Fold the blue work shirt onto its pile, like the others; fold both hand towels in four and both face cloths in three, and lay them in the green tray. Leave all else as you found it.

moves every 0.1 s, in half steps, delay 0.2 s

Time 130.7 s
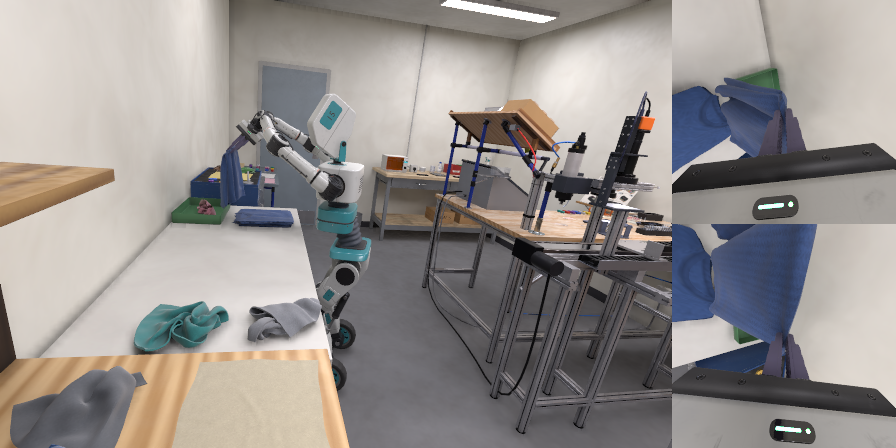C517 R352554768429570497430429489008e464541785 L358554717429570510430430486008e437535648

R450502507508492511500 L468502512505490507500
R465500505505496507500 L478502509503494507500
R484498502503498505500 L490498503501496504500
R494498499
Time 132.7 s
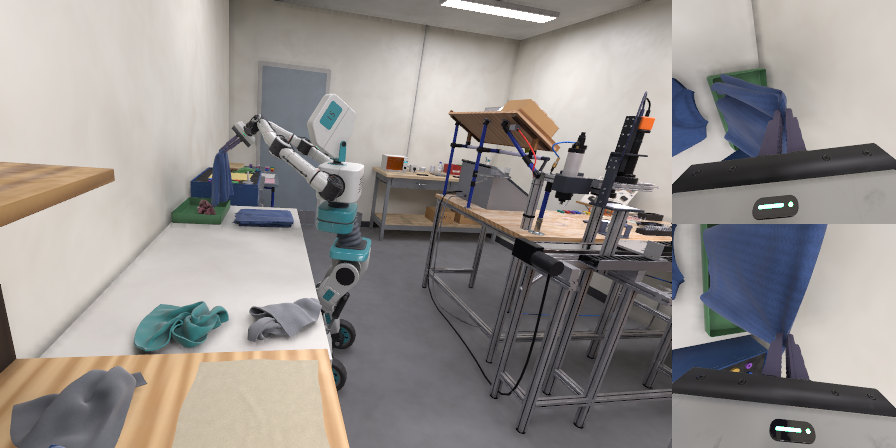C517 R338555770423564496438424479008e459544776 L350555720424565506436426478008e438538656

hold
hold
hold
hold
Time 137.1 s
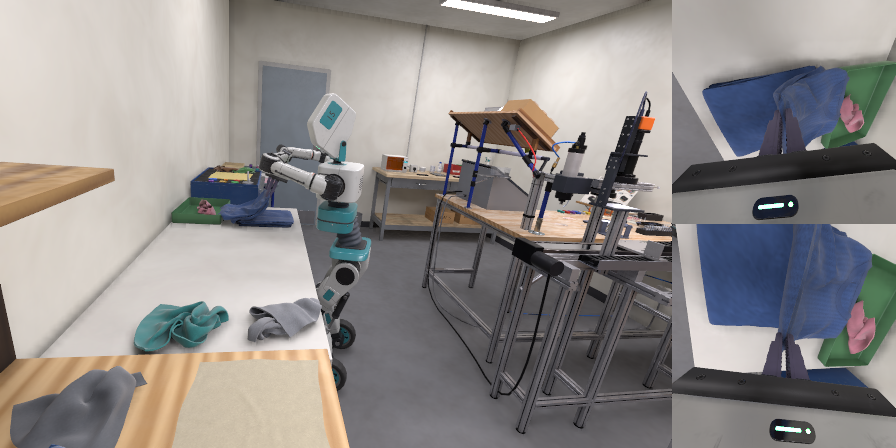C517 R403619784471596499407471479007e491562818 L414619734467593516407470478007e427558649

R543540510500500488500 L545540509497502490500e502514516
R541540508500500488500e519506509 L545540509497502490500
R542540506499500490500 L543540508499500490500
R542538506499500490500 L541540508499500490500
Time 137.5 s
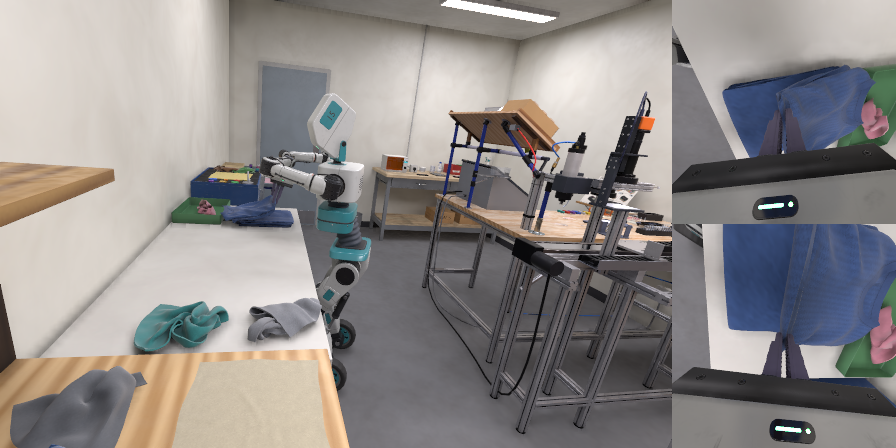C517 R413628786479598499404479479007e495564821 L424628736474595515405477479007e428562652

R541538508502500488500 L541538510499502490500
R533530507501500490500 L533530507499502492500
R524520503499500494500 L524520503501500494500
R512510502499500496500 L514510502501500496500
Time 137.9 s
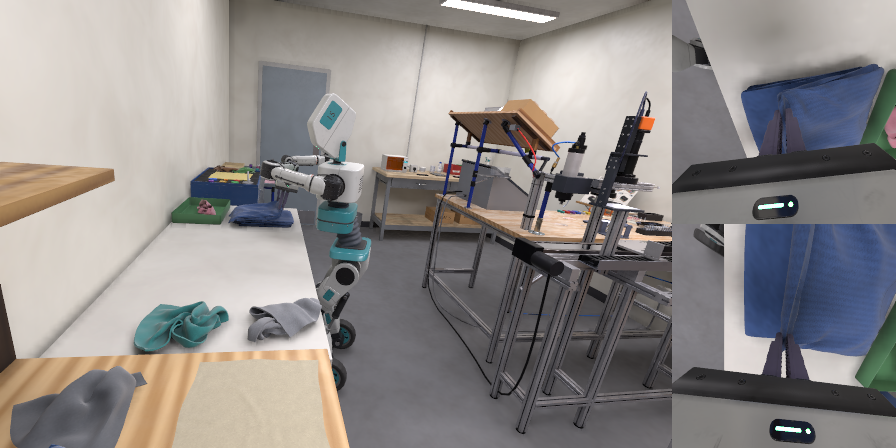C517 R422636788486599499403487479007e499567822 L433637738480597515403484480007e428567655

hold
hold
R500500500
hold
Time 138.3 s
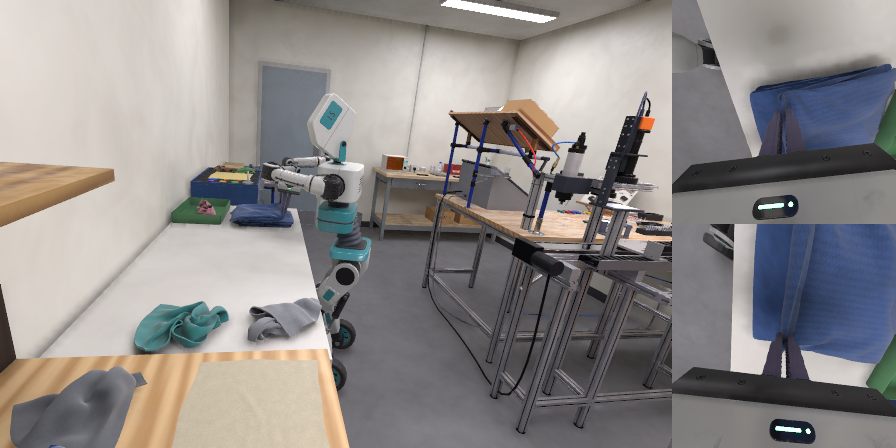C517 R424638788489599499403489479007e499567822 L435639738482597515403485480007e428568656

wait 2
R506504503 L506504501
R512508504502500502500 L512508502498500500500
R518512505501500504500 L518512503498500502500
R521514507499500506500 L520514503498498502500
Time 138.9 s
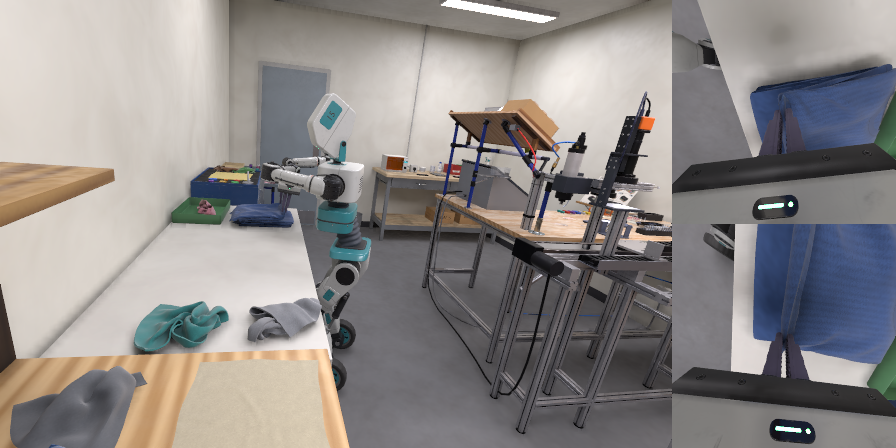C517 R425639788488599499403488479007e501568823 L436640738482597514403485480007e428568657

R521516507499500506500 L521516505498498502500
R519514507499500506500 L521518505498500502500
R520514505499500506500 L522518503495500503500
R520516505501500506500 L522518503
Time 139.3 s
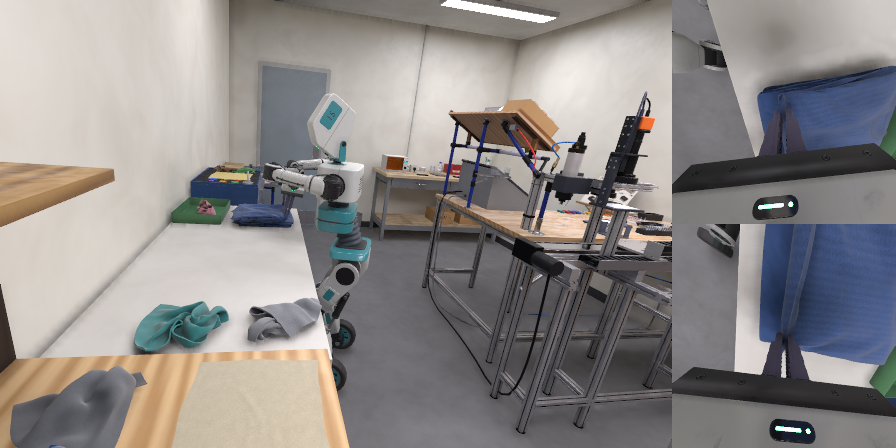C517 R429643790483599499404483479007e508570825 L441643739480597512404483479007e429569661

R520518505501500506500 L520518503497498506500
R520516503499500508500 L518518503497498506500
R516514502499500506500 L516514504497500504500
R512510502501500504500 L512512502498500502500
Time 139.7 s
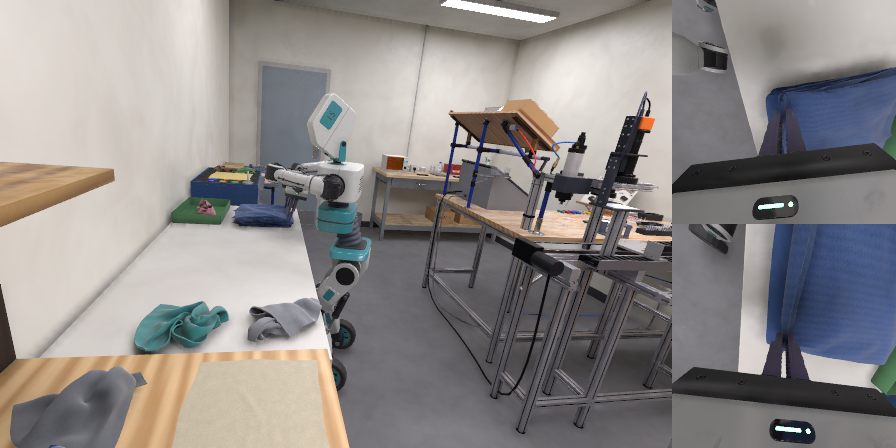C517 R434646791477597498405477479007e516573826 L445647740476597509405478479008e432570666

L508508501
hold
hold
hold
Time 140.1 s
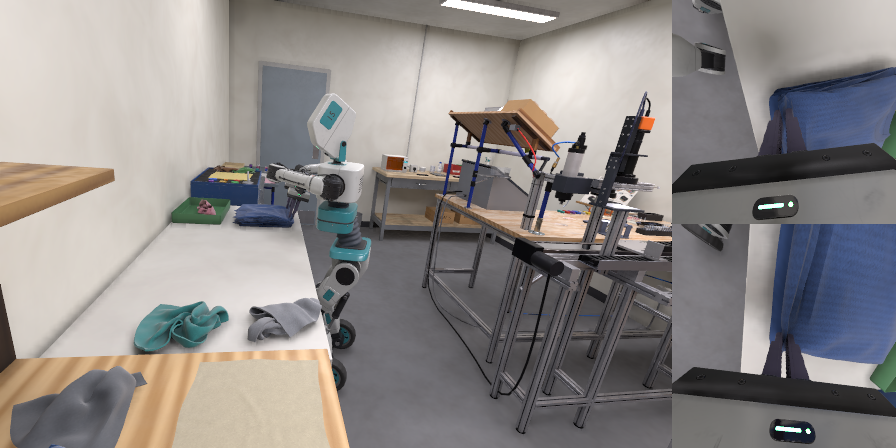C517 R435647791475597499405475479008e518574827 L446648741474596508405476479008e433570668

hold
L500500500500500500500
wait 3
L500500500500500500500
hold
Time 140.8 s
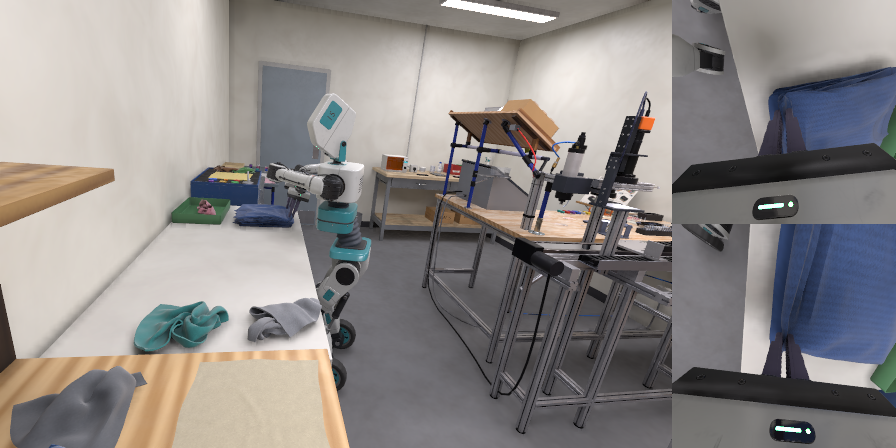C517 R435647791475597499405475479008e518574827 L446647741473596508405475479008e433569668

hold
hold
R500502500500500500532 L502502500500500498532
hold
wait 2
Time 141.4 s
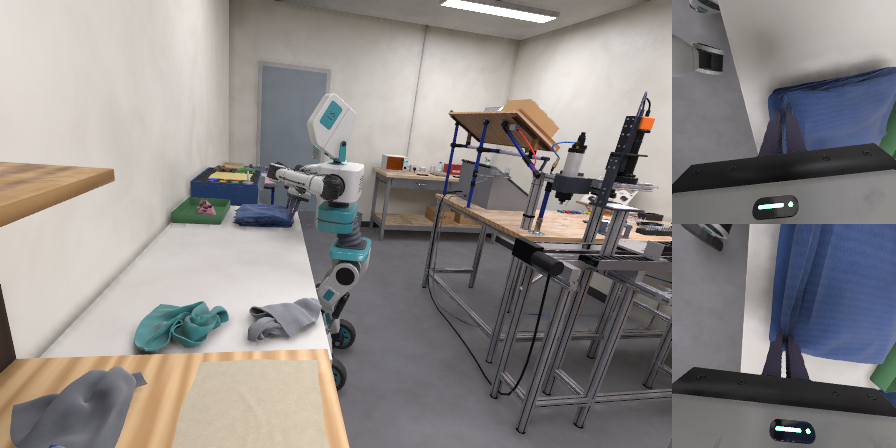C517 R435647791475597499405475479012e518574827 L446647741472596508406474479012e433569668

R500500500
hold
hold
hold
R500498500 L500498500
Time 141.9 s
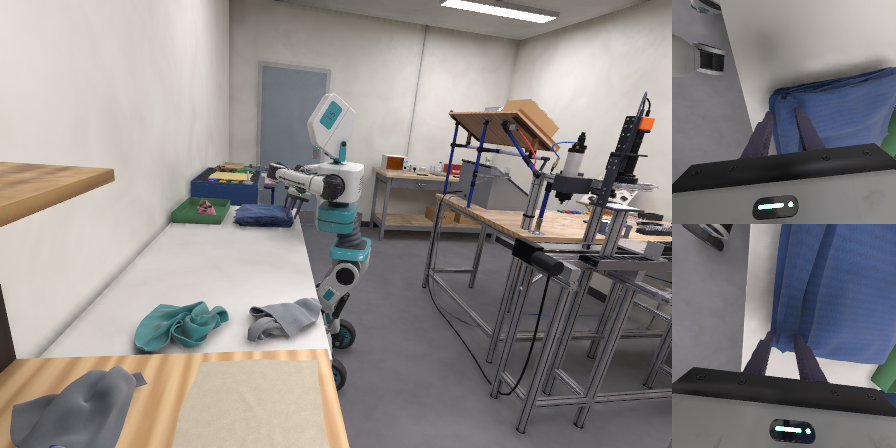C517 R435647791475597499405475479040e518574827 L446647741473596508405475479040e433569668

R508486503498500498500 L506490501501500494500
R514472504 L512478500499502492500
R512452504499500496500 L510460497497502493500
R506436503499500494500 L506440499499500494500
R498432500501500494500 L499434494499500496500
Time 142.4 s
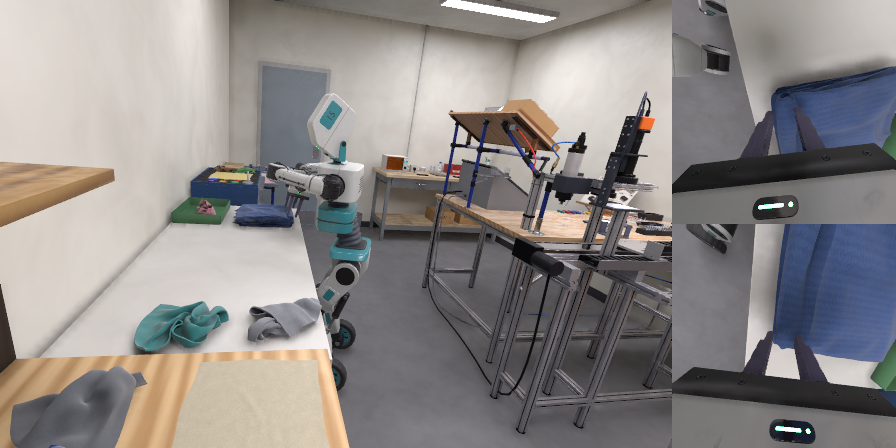C517 R437641792477597498405477479040e520573827 L448642740477597508404479480040e433568667

R492432497501500496500 L495438491499500496500
R483434493499500496500 L494442487
R475436490 L490444482498500498500
R470440485501500496500 L485446478498500498500
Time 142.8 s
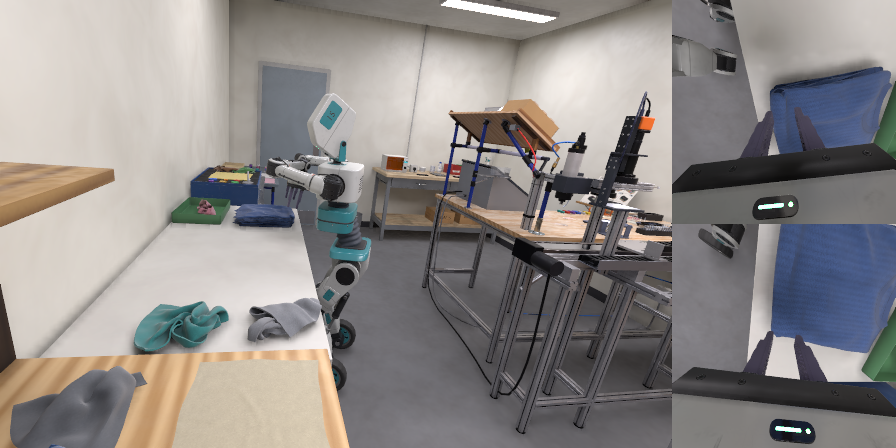C517 R436626791480598498404480479040e516569826 L447628739480598507404482480040e432562664

R464442485e451464487 L483450475498498498500
R456448481498500498500 L482456473498500498500
R452452481498500498500 L480460471498500498500e494478469
R448456480500500498500 L478464469498500498500
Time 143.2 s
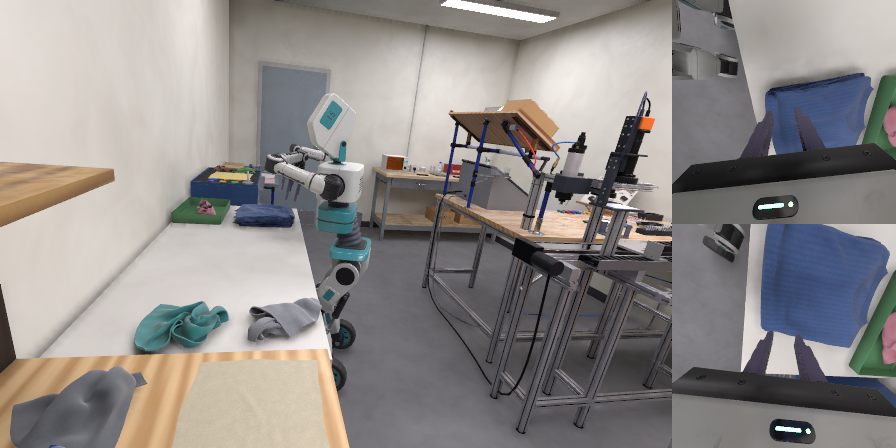C517 R428613788483598497404482479040e505562823 L444617733482598507403483480040e431557658

R449458478500500498500 L478468469498500498500
R447462478 L477474466498500498500
R443466478500500498500 L475476466
R441468475 L475480466498500498500
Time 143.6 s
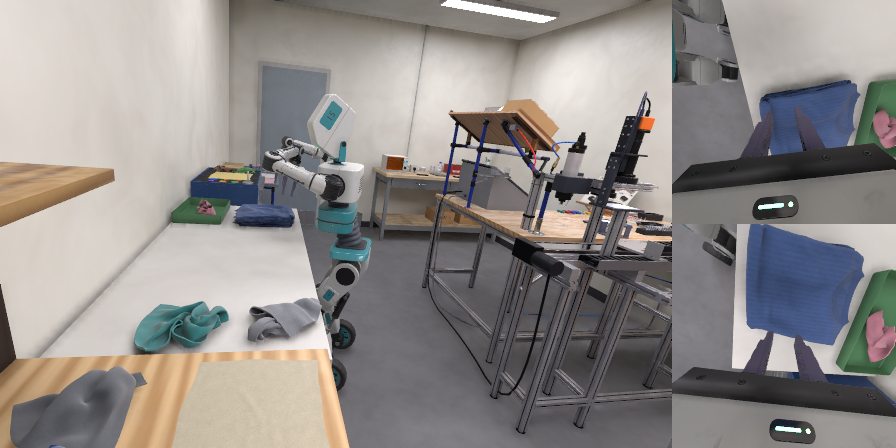C517 R416604783485599497403484479040e492556817 L439610726484598506403485480040e429554651

R443472476500500500500 L475484466
R452480481 L480488473
R466486487500500500500 L486492482
R483492493 L493496491
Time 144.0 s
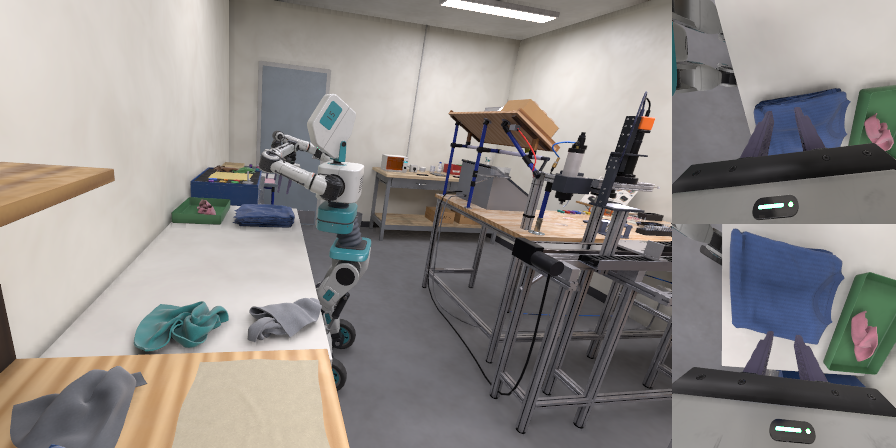C517 R404598777486599496403486479040e480552809 L434606719485599505403486481040e428554644

hold
hold
hold
B503500508
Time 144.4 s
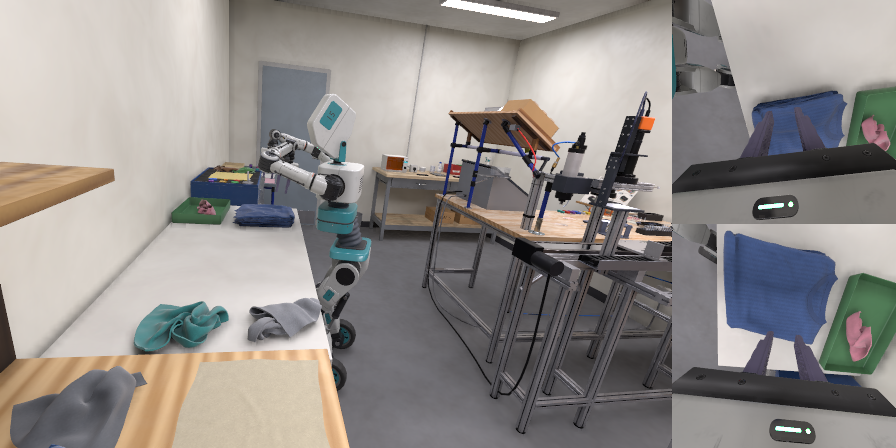C517 R402597777486599496403486479040e478551807 L433605718485599505403486481040e427554642

B509500523
R496502497 B515501540
L496502497 B520501553
B523501562
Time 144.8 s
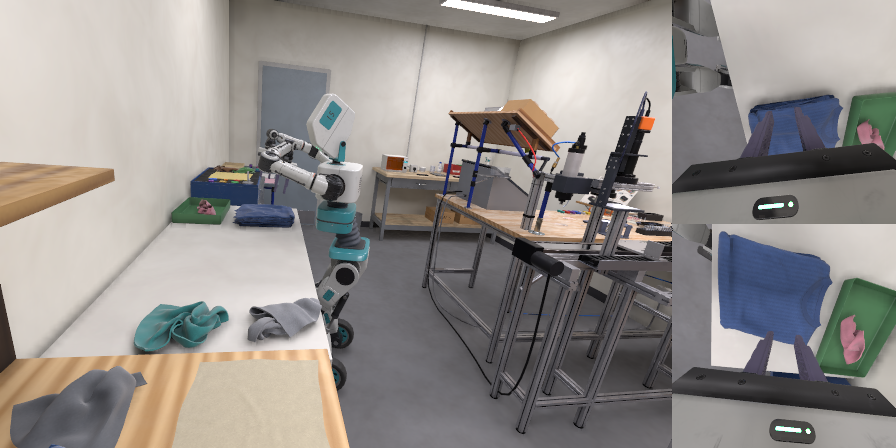C517 R393597769486599495405485473040e467551804 L428605712484599504404486474040e427554637

R498500498500498500500 L500500498 B524501565
B524501563
B521501556
L500500500 B516501545
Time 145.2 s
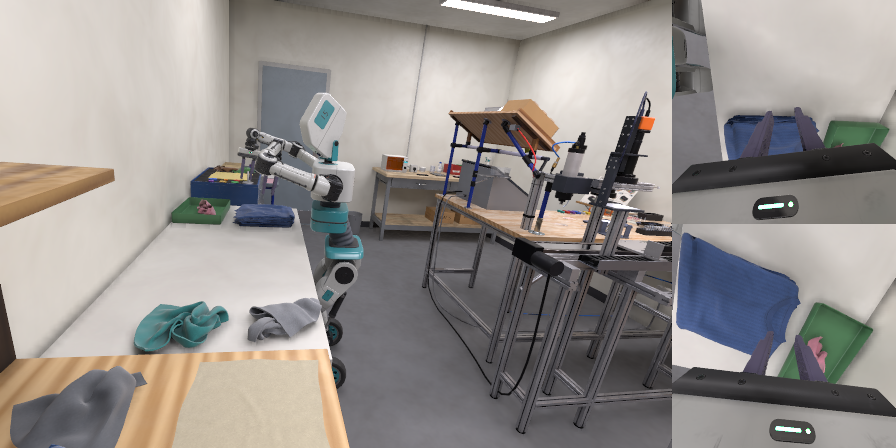C517 R369597742488599493412486454040e435551791 L414605694484599501411486456040e428554620

R504498503 B511501530
R503498505 B505500513
R501500506 L501500504
L501500504
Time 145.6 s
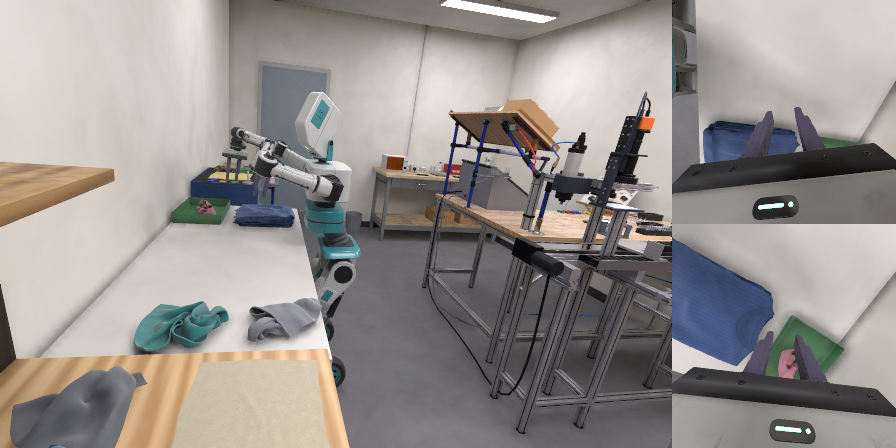C517 R359597727489599492417486446040e420551783 L409605683484599500416486447040e430554611

hold
hold
R500500498500502500500
hold
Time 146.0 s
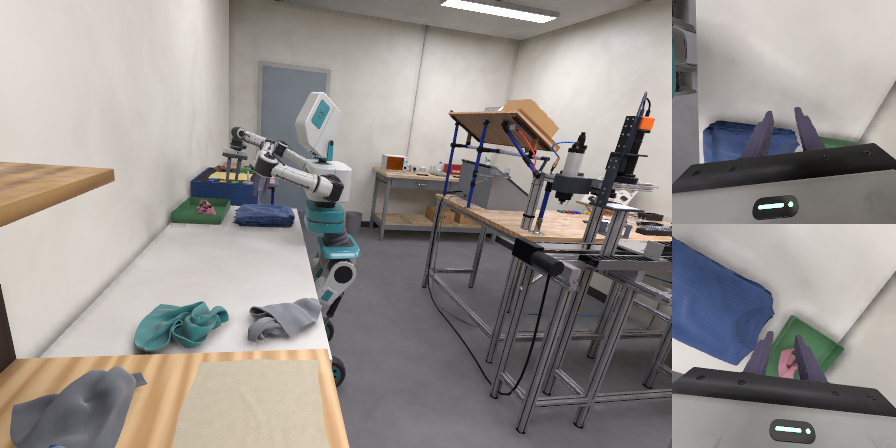C517 R360597729488599492417485446040e421552784 L409606684484599499416486448040e430554612

hold
hold
R495502505500500502511 L503496480500492500510
R492506513499502504500 L506490456502482498500
R487508518499502504500 L509486437504476499500e525476439
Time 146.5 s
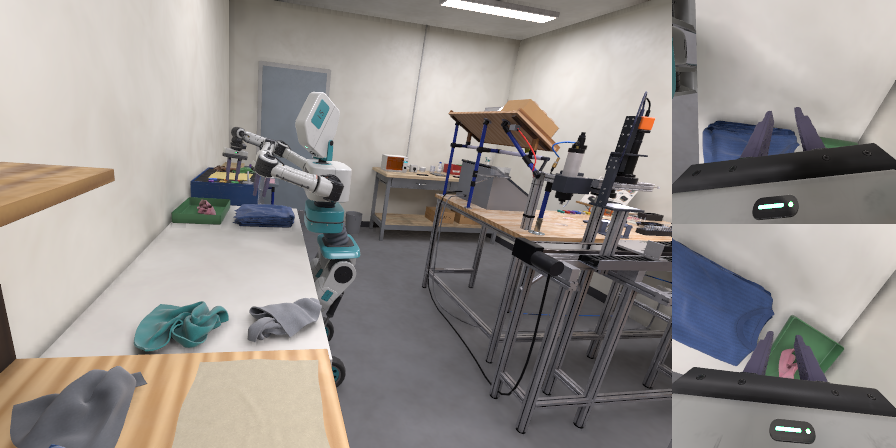C517 R360597729488599492417485447040e421552784 L409605684484599499416486447040e431554610

R485508520499502504500 L513484427503472496500e532470432
R485508522499502506500 L513482425503468496500e532484436
R482510524499502506500 L513484425503468496500e531494438
R482512524499502506500 L511484425503468496500
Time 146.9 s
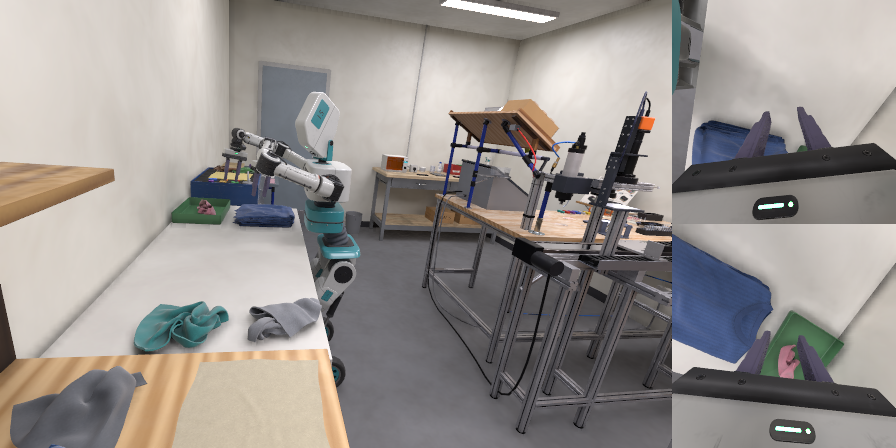C517 R357598733484598491416482448051e422553787 L412602669485599499428488431050e437550596

R485510522499504506500 L511484425503468496500
R485510520499504506500 L511486427503468496500e545486442
R483510520499502506500 L510486429502468498500e550480445
R483510520499502506500 L512486429502468498500e548490450
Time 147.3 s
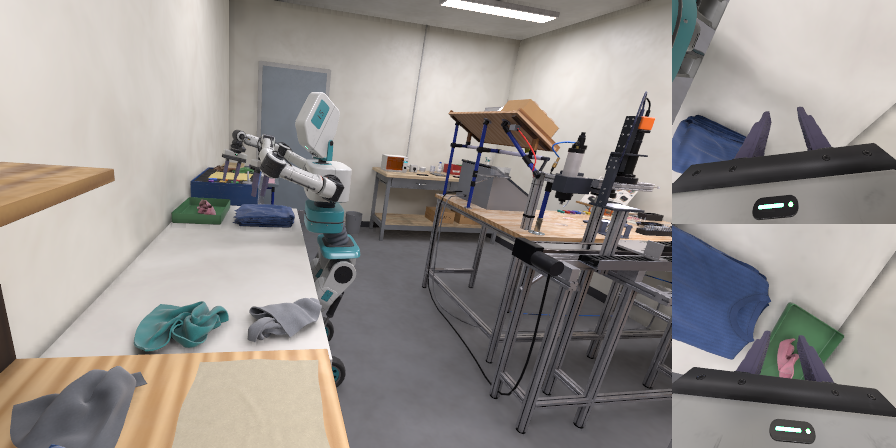C517 R353601738480597491416478450051e423555790 L414599653488599498447492415050e446549583

R483510520499502506500 L512488429503468496500
R483510518501502506500 L510488431503470496500
R484510516501502506500 L512488433503470496500
R483510518499502506500 L511488435503468496500
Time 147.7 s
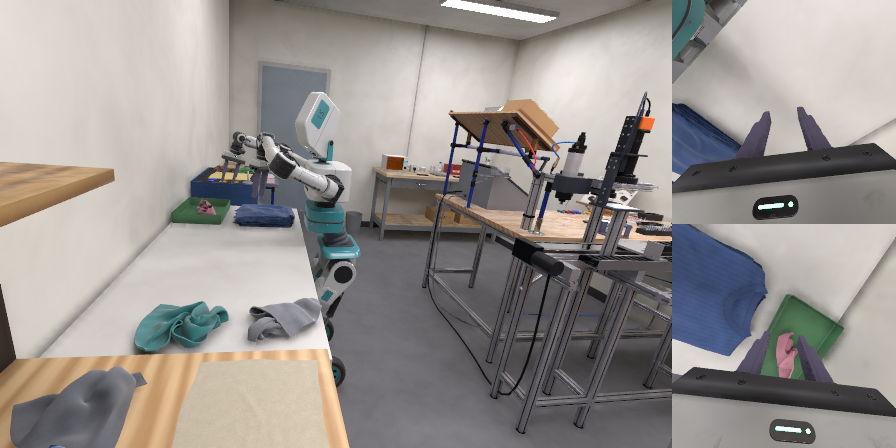C517 R349603742475596491417474451051e424557792 L417596637490599498469495405050e456549572

R483512518499502508500 L510488435503468496500
R483510518499504508500 L509488437502468498500e547500468
R484510516499504506500 L510490435502468498500e552490473
R484510516499502506500 L511492437503468496500e548498475
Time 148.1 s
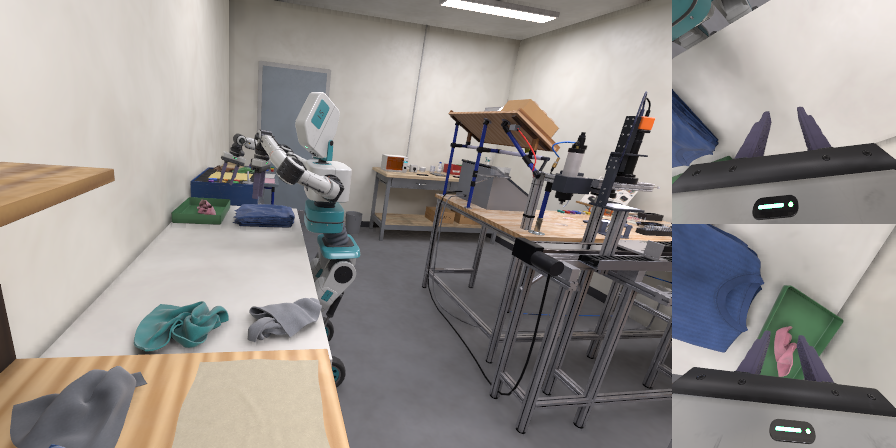C517 R345605746470595491417470453051e426559794 L420593623493600499493498400050e466550564

R484512514499502506500 L509492437502468498500
R484512514 L509494439500468500500
R484510514499500504500 L511494439498468500500
R484508514 L509494439498468500500
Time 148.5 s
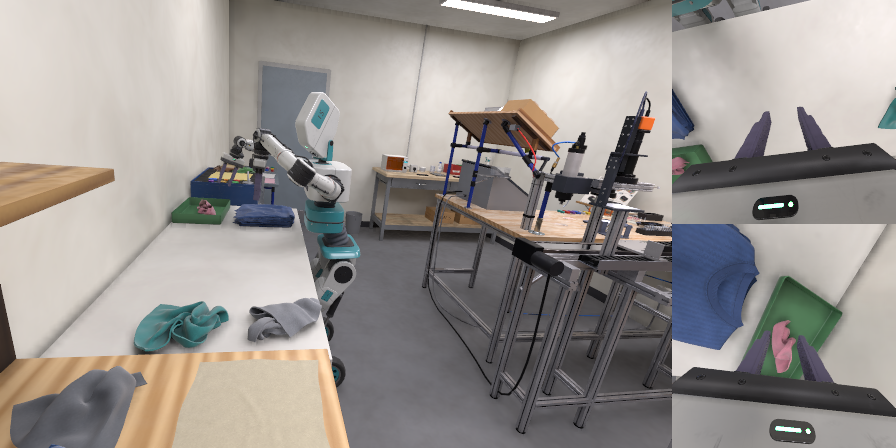C517 R342608749466594491418466455051e426560796 L422591609494600500518501402050e476552558

R484510514499500504500 L509496439498468502500
R482512512499500504500 L509496439498468502500
R484512514499500504500 L509494441498468500500
R484510512499500504500 L508494443496470499500
